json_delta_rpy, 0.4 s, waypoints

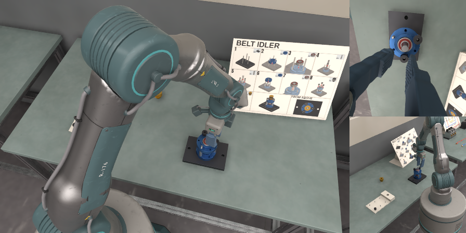R 444 -258 150, 3 0 -100, 98 -20 3, 28. Base. Camera -23 -268 938, 53 17 -83, 27 -96 -3

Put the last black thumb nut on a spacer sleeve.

{"arm": {"position": {"x": -4.8, "y": 111.7, "z": 1.8}, "rotation": {"roll": -0.4, "pitch": 0.3, "yaw": 18.5}}}
